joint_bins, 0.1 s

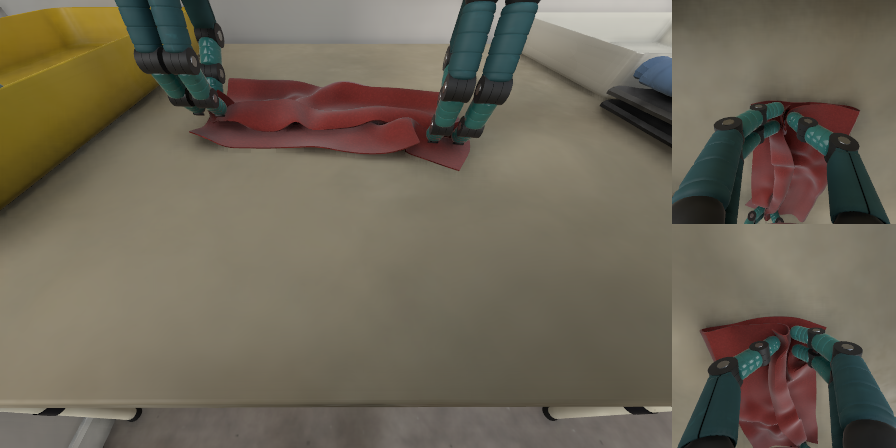R joints 88 54 -60 123 81 -97 -83, 397 -106 21, -4 0 -100, -98 19 4, 11, tips 0 -13 146, 12 15 147, -12 16 147. L joints 92 59 -63 120 83 -93 -101, 426 127 32, -1 0 -100, 100 -3 -1, 5, tips 0 12 145, 12 -8 147, -12 -12 147. Torso joints 385. Base. Head 0 49. Camera 174 0 125, 66 0 -75, 0 -100 0

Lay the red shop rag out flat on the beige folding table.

128 128 128 128 128 128 128 4 128 129 128 128 127 128 128 127 128 128 128 128 128 128 128 128 0 128 127 128 128 129 128 128 129 128 128 128 128 128 128 128
